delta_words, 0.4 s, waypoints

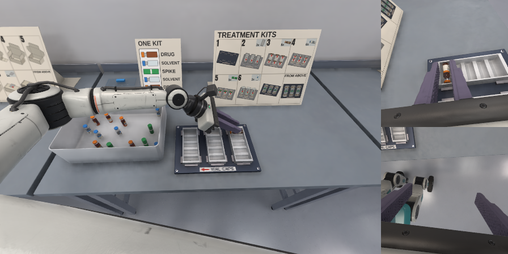R 362 166 84, 0 100 0, 98 0 -17, 128. L 168 434 339, 82 58 3, 3 0 -100, 21. Base. Head 10 52. Camera 488, 0 79 61, 100 0 0

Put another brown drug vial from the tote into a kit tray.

R right 0 L left 52 up 46 away 6 cw 4 tipleft 12 B500500500
